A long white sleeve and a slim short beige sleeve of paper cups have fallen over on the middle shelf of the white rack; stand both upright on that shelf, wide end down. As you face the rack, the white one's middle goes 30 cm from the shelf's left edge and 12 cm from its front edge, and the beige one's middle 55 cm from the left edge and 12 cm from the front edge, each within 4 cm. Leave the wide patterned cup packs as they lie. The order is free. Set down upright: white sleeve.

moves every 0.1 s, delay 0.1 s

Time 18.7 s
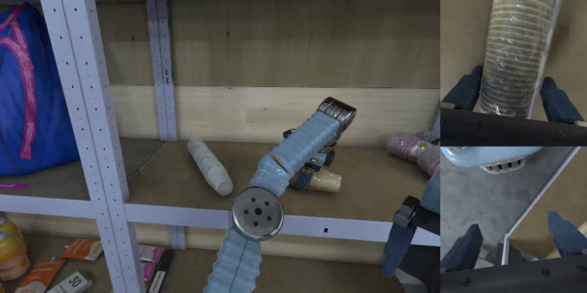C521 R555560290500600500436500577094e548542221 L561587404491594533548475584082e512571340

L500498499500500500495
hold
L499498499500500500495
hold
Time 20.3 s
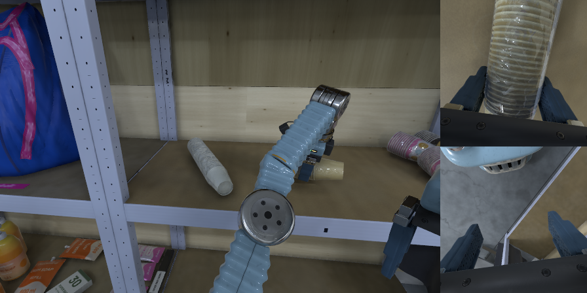C521 R555560290500600500436500577094e547542221 L561578403504595530538470587070e515570337

L499485496498494485500
L500487496498495485500e468494508
L500487496498495485500e469495508
L500487496498495485500e470495505
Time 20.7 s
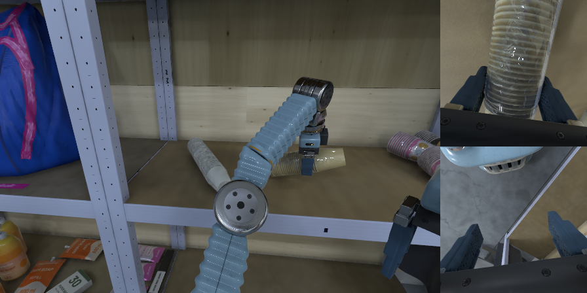C521 R555560290500600500436500577094e548542221 L561573402523593529523466591070e502567340

L500487495498495485500
L499488496498495485500
L499488496498495486500
L499489496498495485500
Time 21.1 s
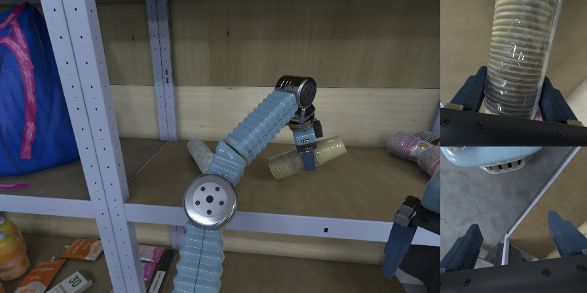C521 R555559290500600500436500577094e548542221 L561568401541587529508465593070e489564340

L500490496498495485500
L500490496498494485500
L500490496498495485500
L499491496498495486500
